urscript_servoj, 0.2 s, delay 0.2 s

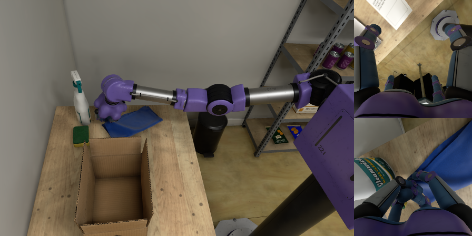R joints 65 14 30 20 -100 -93, 812 -518 51, 15 -32 -94, -35 87 -35, 0, tips 0 22 145, 10 0 178, 0 -24 103, -11 0 179. L joints -1 137 118 -70 81 -93, 444 406 299, 0 0 -100, 0 -100 0, 195, tips 0 110 179, 110 0 179, 0 -110 179, -110 0 179. Camera 781 300 940, -24 -64 -73, -97 21 13
servoj([1.1406, 0.2414, 0.5151, 0.3547, -1.7468, -1.6219]) # right
rq_move(255) # right
set_thumb([0.000, 0.022, 0.145]) # right
set_index([0.010, 0.000, 0.178]) # right
set_middle([0.000, -0.024, 0.103]) # right
set_ring([-0.011, 0.000, 0.179]) # right
servoj([-0.0254, 2.3936, 2.0552, -1.2238, 1.4186, -1.6294]) # left
rq_move(0) # left
set_thumb([0.000, 0.110, 0.179]) # left
set_index([0.110, 0.000, 0.179]) # left
set_middle([0.000, -0.110, 0.179]) # left
set_ring([-0.110, 0.000, 0.179]) # left

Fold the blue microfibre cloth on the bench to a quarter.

servoj([1.1298, 0.2677, 0.5058, 0.4105, -1.7531, -1.6650]) # right
set_thumb([0.000, 0.028, 0.136]) # right
set_index([0.005, 0.000, 0.176]) # right
set_middle([0.000, -0.025, 0.110]) # right
set_ring([-0.005, 0.000, 0.175]) # right
